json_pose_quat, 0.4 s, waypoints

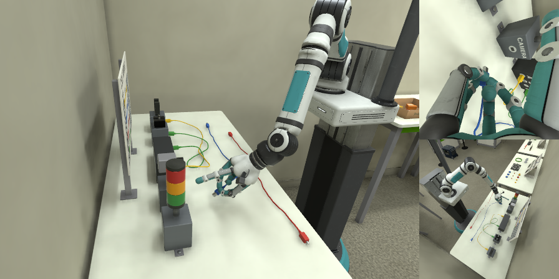R 613 302 70, 61 -27 -74, -11 -96 26, 8, tips 0 -14 140, 111 -36 130, 0 1 142, 12 -17 93, -25 -7 153. Base. Camera 838 958 597, -23 -86 -46, -97 24 5
{"arm": {"position": [0.613, 0.302, 0.070], "rotation": [0.142, 0.934, -0.009, 0.328], "gripper": 0.008, "thumb": [0.000, -0.014, 0.140], "index": [0.111, -0.036, 0.130], "middle": [0.000, 0.001, 0.142], "ring": [0.012, -0.017, 0.093], "little": [-0.025, -0.007, 0.153]}, "base": [0.000, 0.000, 0.000]}

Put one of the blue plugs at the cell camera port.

{"arm": {"position": [0.636, 0.279, 0.062], "rotation": [0.299, 0.836, -0.053, 0.457], "gripper": 0.010, "index": [0.112, -0.037, 0.130], "middle": [-0.005, -0.002, 0.138], "ring": [0.012, -0.017, 0.094], "little": [-0.016, -0.004, 0.149]}}
